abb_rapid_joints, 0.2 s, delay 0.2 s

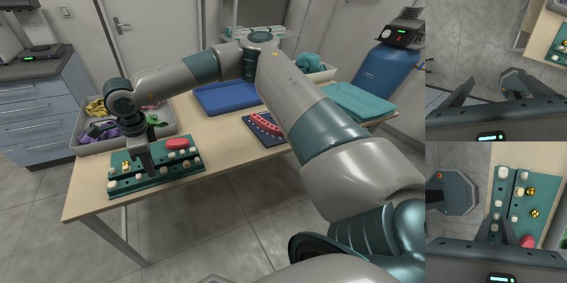R joints 100 19 -99 110 -83 82 6, 522 -17 68, 0 0 -100, 99 -12 0, 29. L joints 116 72 -84 117 112 -113 70, 440 423 264, 0 0 -100, 33 -94 0, 128. Torso joints 630. Base. Head -28 44. Camera 128 -36 520, 64 -34 -69, -46 -89 0
T_ROB_R: MoveAbsJ [100.2,19.4,-98.9,109.7,-83.0,81.5,5.7], vmax, fine, tool0;
T_ROB_R: g_MoveTo 28.8;
T_ROB_L: MoveAbsJ [116.0,71.5,-84.0,116.6,112.4,-113.1,69.6], vmax, fine, tool0;
T_ROB_L: g_MoveTo 128.0;
Set_torso [630.2];
Set_base [0.0,0.0,0.0];
Set_head [-27.6,43.8];

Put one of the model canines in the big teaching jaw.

T_ROB_R: MoveAbsJ [98.8,19.2,-99.8,109.7,-84.8,80.6,6.0], vmax, fine, tool0;
Set_head [-27.5,43.7];
